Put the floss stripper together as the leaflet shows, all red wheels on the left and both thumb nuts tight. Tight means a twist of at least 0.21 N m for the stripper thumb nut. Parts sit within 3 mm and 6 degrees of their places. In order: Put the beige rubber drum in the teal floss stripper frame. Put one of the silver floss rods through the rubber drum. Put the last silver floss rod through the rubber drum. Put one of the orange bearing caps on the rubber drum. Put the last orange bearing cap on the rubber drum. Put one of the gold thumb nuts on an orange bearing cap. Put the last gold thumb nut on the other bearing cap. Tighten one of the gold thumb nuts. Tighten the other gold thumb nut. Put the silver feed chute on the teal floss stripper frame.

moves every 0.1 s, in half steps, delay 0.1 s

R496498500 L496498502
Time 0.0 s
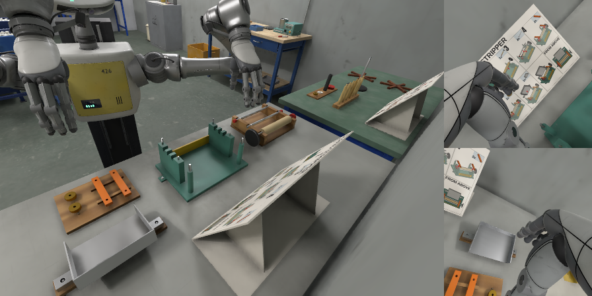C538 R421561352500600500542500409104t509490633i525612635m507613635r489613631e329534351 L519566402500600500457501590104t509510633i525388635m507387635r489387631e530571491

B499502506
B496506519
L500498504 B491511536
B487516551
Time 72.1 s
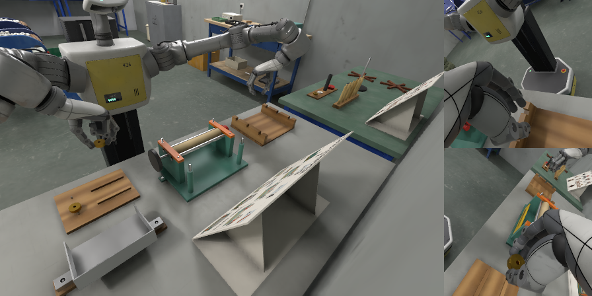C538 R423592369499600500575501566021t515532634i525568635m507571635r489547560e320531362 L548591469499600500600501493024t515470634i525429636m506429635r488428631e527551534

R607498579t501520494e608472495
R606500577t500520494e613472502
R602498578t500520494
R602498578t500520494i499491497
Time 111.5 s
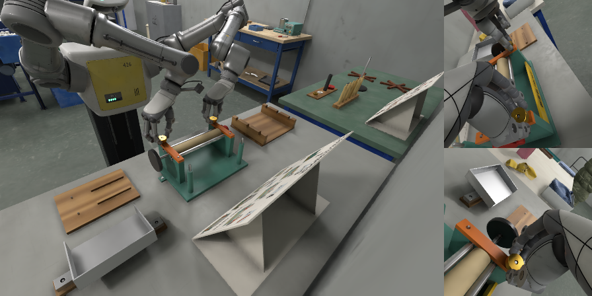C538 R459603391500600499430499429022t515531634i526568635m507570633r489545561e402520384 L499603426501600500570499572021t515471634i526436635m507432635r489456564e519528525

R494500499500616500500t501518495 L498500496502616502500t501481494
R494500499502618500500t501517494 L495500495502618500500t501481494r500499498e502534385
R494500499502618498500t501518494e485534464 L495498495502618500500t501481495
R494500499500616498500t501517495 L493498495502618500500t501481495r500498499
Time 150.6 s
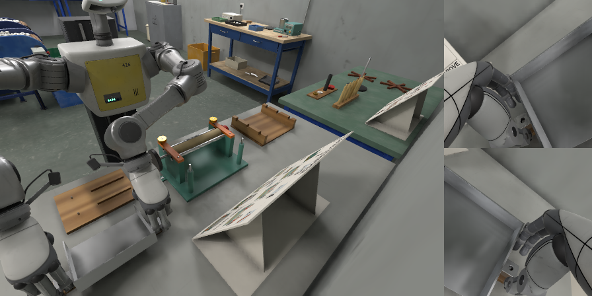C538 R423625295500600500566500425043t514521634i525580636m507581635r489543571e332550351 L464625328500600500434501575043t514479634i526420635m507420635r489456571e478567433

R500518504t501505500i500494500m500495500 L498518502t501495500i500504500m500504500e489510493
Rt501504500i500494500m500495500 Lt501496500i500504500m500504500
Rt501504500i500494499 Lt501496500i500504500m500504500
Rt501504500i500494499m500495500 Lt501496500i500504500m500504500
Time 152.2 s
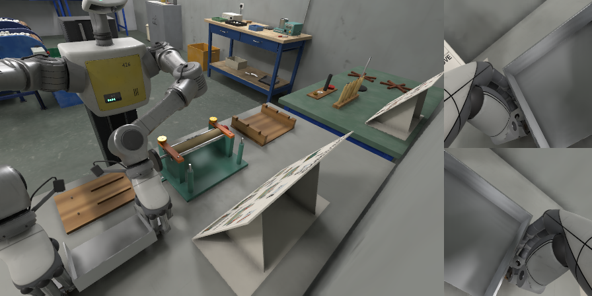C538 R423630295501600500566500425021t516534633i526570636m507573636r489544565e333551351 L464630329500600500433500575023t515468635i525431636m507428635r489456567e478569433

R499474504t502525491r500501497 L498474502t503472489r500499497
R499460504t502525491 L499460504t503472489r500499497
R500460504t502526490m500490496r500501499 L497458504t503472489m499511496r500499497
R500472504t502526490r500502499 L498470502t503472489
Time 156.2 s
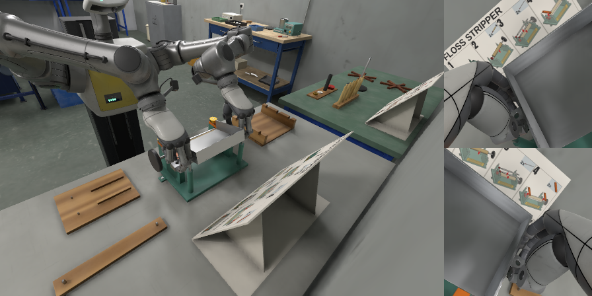C538 R479594355503600497566496425018t516535633i526569635m507569635r489547560e375524366 L519594389503600497434504575018t516466634i525431635m506431634r489454560e525547497

R526516531t503525490 L524516533t500474490i499513496
R512520515t503525490 L512518515t500475491i499512496
R503516506t503525490 L502514504t500473489i499513495
R498508502t503525490 L496506500t500473489
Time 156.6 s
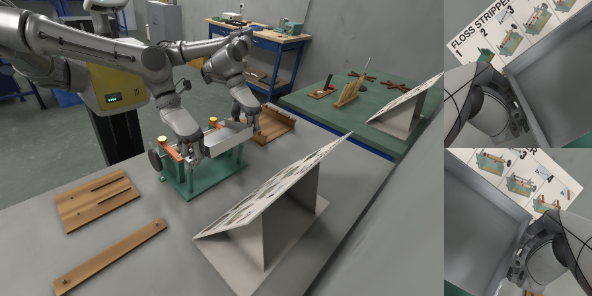C538 R485597362503600496566495425018t516535633i526569635m507569635r489547560e383524369 L526597396503600496434505575018t516466634i525431635m506431634r489454560e527550505

Rt503525490 Lt500473489
Rt503525490 Lt500474490
Rt503525490 Lt500474490m500513494
R498496500t503525490 L496498500t500474490
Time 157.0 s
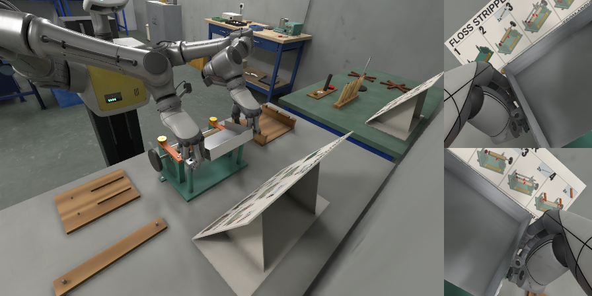C538 R485599362503600496566495425018t516535633i526569635m507569635r489547560e384524369 L526598396503600496434505575018t516465634i525431635m506431634r489454560e527550505

R496498500500500500500t503525490 L494502501t500474490
R492502503498502500500t503525490 L492508499498502502500t500474490
R491506505t503525490 L494510499t500474490
R495508505t503525490 L496510500500502500500t500474490
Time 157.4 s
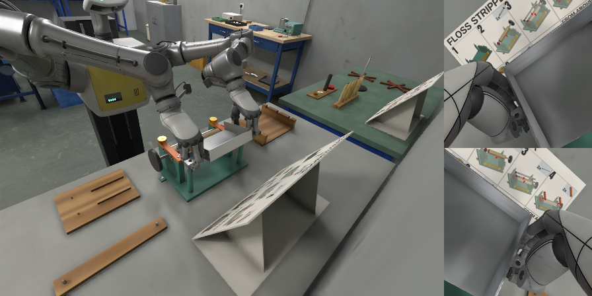C538 R485600362503600495565494425018t516535633i526569635m507569635r489547560e384524369 L525600396502600495434505575018t516465634i525431635m507431634r489454560e527551505

Rt503525490 L496506500t500474489
R498500500t503525490 Lt500474490
Rt503525490 Lt500474490
R496496502500500500500t503526490 Lt500474490
Rt503526490 Lt500474490
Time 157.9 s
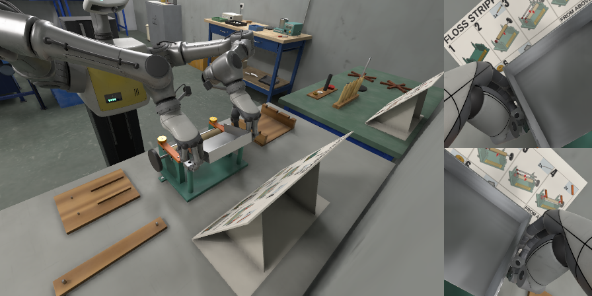C538 R484601362503600495565495425018t516535633i526569635m507569635r489547560e384524369 L525602396502600495434505575018t516465634i525431635m507431634r489454560e528552506

R498500502t503525490 L498500500t500474490e500500496
R498506502t503525489 L498506498t500474490i498513496e499500494
R498512502t503526489 L496510499t500474490
R496514502t503526489 L496512500500502498500t499474490
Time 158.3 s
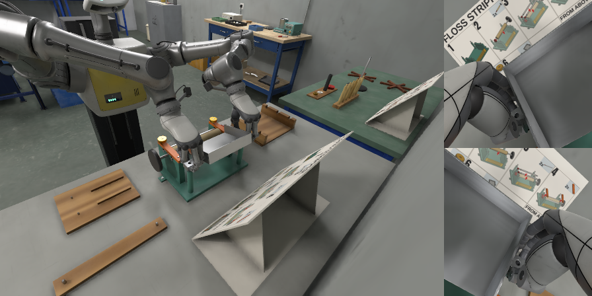C538 R484603362503600495565495424018t516535633i526569635m507569635r489547560e384525369 L525603396502600495434505575018t516466634i525431635m507431634r489454560e528552505

R496512502t503525490 L496512500t499474490i499513496
R498512502498500498500t502523492i498487496m500491497 L496512500498500498500t499476491i499512497m499512495
R498508502t501511497i499494499m500496499 L496508500t499489497i500505499m500505498
R498502502500500500500t500500499i500501500m499500500 Lt500501500i499500500m501500500
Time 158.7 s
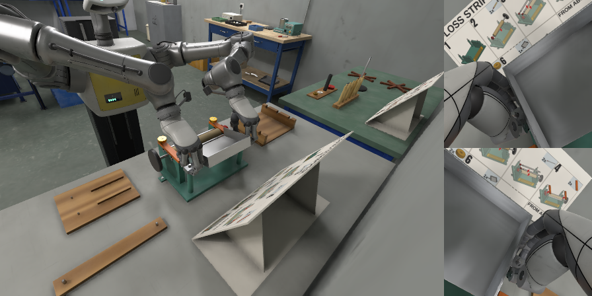C538 R484606362503600494565494424018t516534633i526569635m507569635r489547560e385526369 L525606396503600495435506575018t516466634i525431635m507431634r489454560e528554506

Rt500500499m500501500 Li500499500m500499500
Rt500499500
Ri500501500m500501500 Lt500500499i500499500m500499500
Rt500499500i500502500m500502500 Lt500501500i500498500m500498500
Rt499494500i500506500m500506500r500499502 Lt499506500i500494499m500494500r500501502
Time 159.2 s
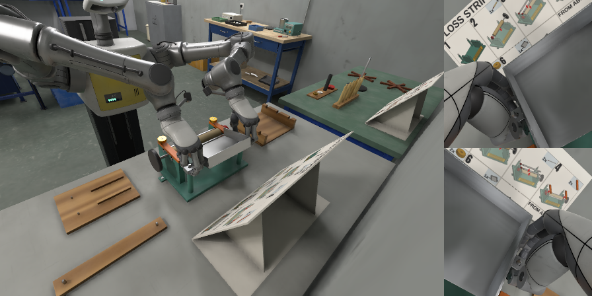C538 R485606362503600495565494424023t516532633i526571636m507572635r489547560e385526369 L525606395503600494435506575023t516468633i525429636m507429635r489454560e528554505

Rt498491501i500510500m500509500r500498505 Lt498511500i500489499m500491500r500501505
Rt499492501i500511499m500506500r500499506 Lt499509500i501488499r500501506
Rt499495501i499508499r500499506 Li501491500m500497501r500501506
Rr500499505 Li501495500r500501505
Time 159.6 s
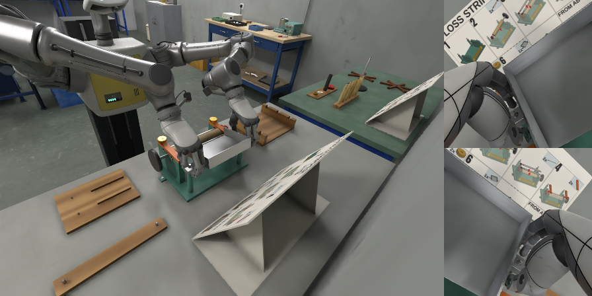C538 R485606362503600495565494424041t514524634i526581635m507580635r489545566e385526368 L525606395503600494435506576042t514478634i525418635m507420635r489455566e528554506

Rr500498504 Lr500501504
Ri500500501r500499503 Li501499500r500501503
Ri500499500 Li501500501
Ri501497500 Li501501501
Ri501496500 Li501502501
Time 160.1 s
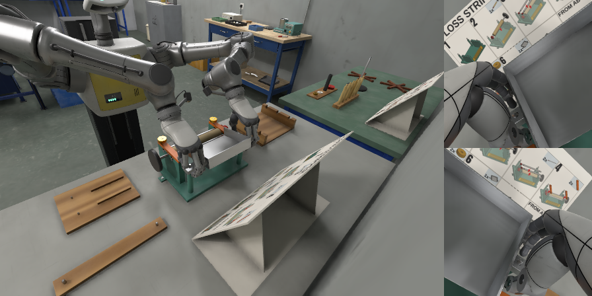C538 R485606362503600495565494424043t514522634i525584635m507580635r489544571e385526369 L525606396503600494435506575044t514478634i526415635m507421635r489457571e528554506

Li500503500
Ri500497501 Li500503500
Li500503500
Li500503500
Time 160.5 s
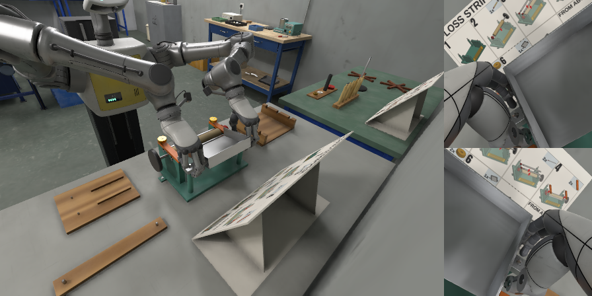C538 R485606362503600495565494424041t514522634i526580635m507580635r489544571e385526368 L525606395503600494435506575043t514478634i526418636m507421635r489457571e528554506

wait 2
Ri500500499
R496498499
Li500501499
Ri500501500
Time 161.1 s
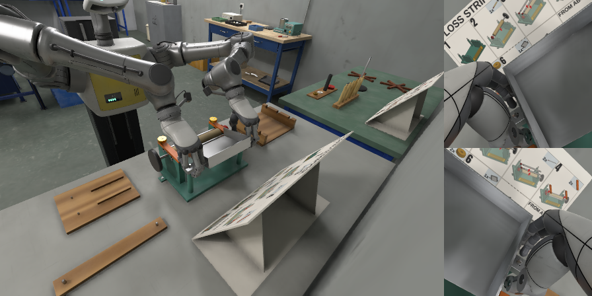C538 R484606362503600495565494424041t514522634i526578635m507580635r489544571e385526368 L525606395503600494435506575042t514478634i526420636m507421635r489457571e528554506

R496500500
Li501499500
R496494500 L498494500
R496484500 L496484500i501498501
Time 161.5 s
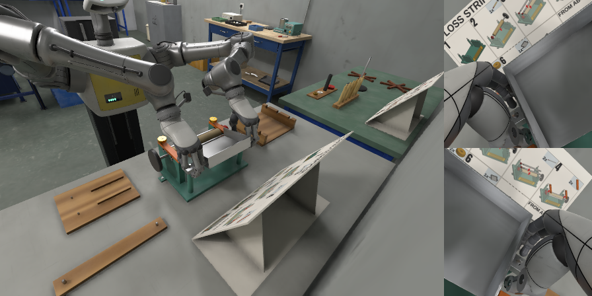C538 R484606362503600495565494424041t514522634i526579635m507580635r489544571e385526368 L525606396503600494435506575041t514478634i526421635m507421635r489457571e528554506

R494468503 L494468503
R488448503 L495448511
R474432505 L495432525502500500500
R450426506502500502500e450468502 L496428547i499500500
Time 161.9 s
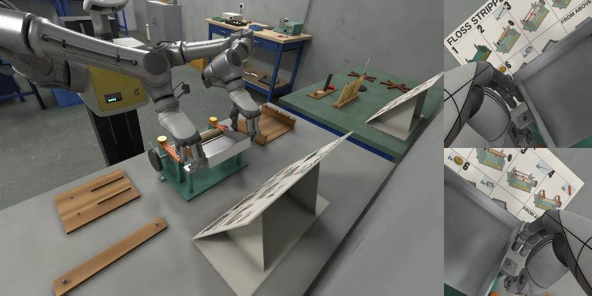C538 R483598362503600495565494424041t514522634i526579635m507580635r489544571e383524369 L525598397503600494435506576042t514478634i526419636m507421635r489457571e528551507

R429428511504500501500e432466500 L498432569504500501500i499501500
R411436511504500503500e417472494 L503434588504500503500
R404444510504500503500e412480493 L506438594506500503500
R414450507506500503500e421486496 L505448586
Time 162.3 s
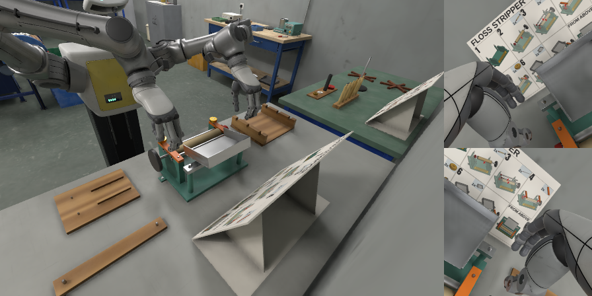C538 R467584364502600497565496424041t514522634i526579635m507580635r489544571e367516369 L525584413502600496435504576042t514478634i525420636m507421635r489457571e526544520

R432456502 L500456568504500501500
R454470500504500503500 L500470546504500501500
R474482501 L501482528504500501500
L501492512
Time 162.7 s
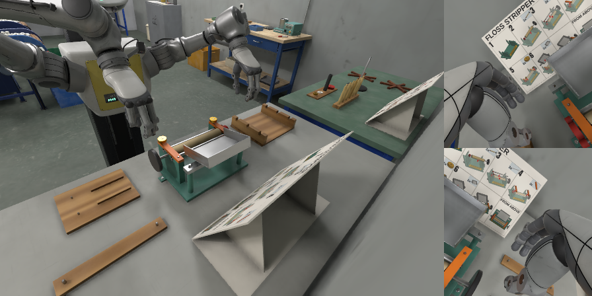C538 R454575365501600500565499424041t514522634i526579635m507580635r489544571e352513369 L526576426501600499435502576042t514478634i525420636m507421635r489457571e524540534

R496498500
hold
hold
hold
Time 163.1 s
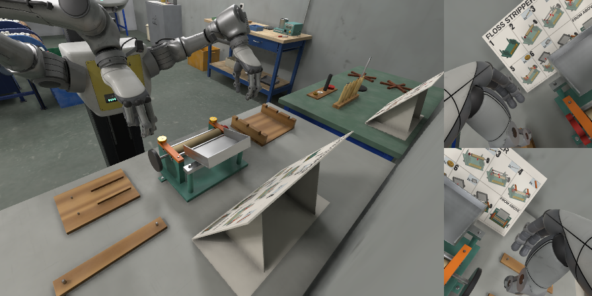C538 R454575365501600500565500424041t514522634i526579635m507580635r489544571e351513369 L526575427500600500435501576042t514478634i525420636m507421635r489457571e523540535

hold
hold
hold
hold
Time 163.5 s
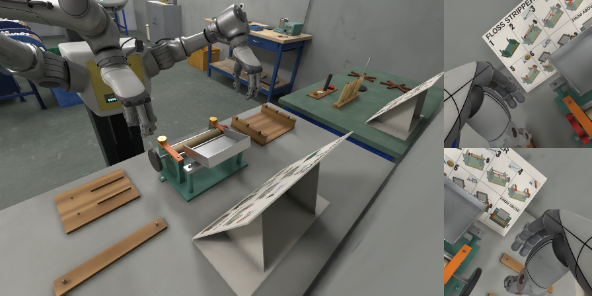C538 R454575365501600500565500424041t514522634i526579635m507580635r489544571e351513369 L526575427501600500435501576042t514478634i525420636m507421635r489457571e523540535

hold
hold
hold
hold
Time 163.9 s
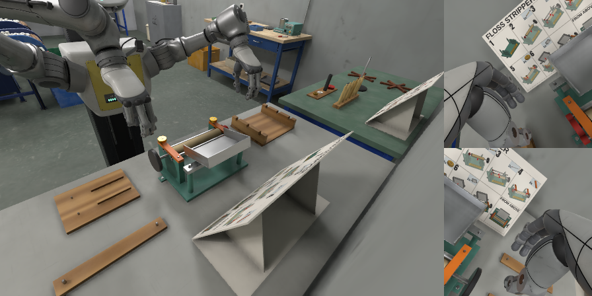C538 R454575365501600500565500424041t514522634i526579635m507580635r489544571e351513369 L526575427501600500435501576042t514478634i525420636m507421635r489457571e523540535

done
